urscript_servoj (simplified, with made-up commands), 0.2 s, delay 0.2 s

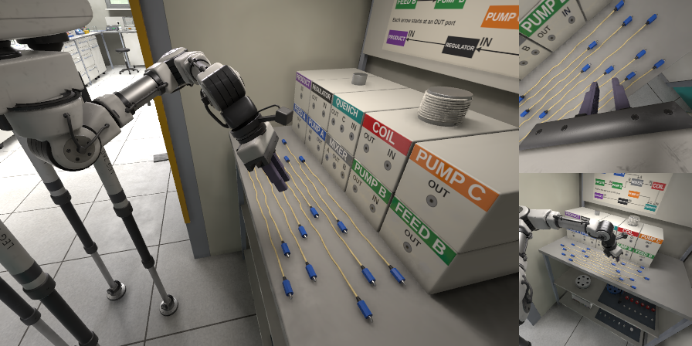R joints -76 106 77 125 -85 -72 -57, 724 67 144, 53 1 -85, 2 -100 0, 24. Torso joints 625. Base. Camera 787 -355 454, -22 80 -56, 97 26 0
servoj([-1.3254, 1.8508, 1.3366, 2.1867, -1.4751, -1.2641, -0.9909])
rq_move(199)
set_torso([0.625])
set_base([0.000, 0.000, 0.0000])

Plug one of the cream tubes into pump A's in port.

servoj([-1.3037, 1.7845, 1.3686, 2.1226, -1.4804, -1.2091, -0.7737])
set_base([0.000, 0.000, -0.0001])
